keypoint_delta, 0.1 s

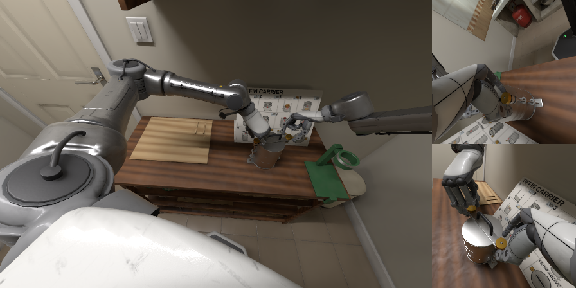R 329 482 436, -27 94 -20, -61 0 79, 22, tips 14 24 134, 16 78 135, 7 47 80, -11 43 71. L 178 482 411, 25 94 21, -61 -2 79, 22, tips 14 -24 134, 17 -77 135, 7 -47 80, -11 -44 71. Base. Head 25 51. Camera 659, 0 78 63, 100 0 0

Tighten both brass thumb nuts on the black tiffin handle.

R490501511533499487506499470t500499500i500500500m500500500r500500500 L509500488478500504489499530t500499500i500500500m500500500r500500500 B500500500
